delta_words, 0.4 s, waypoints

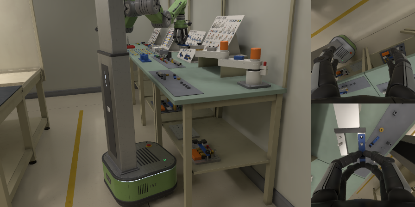R 165 180 1904, 0 100 0, -71 0 -70, 0, tips 19 -9 145, 18 8 145, -18 11 147, -18 -14 147. L -391 204 2209, 0 100 0, 27 0 96, 126, tips 18 74 147, 18 -74 147, -18 -74 147, -18 74 147. Base. Camera 1196, -1 30 95, 100 4 0

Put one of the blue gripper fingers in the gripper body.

R down 8 cw 1 close 1t500516491i500475485m501473486r500530484 L right 1 up 1 tipaway 0 B500500500
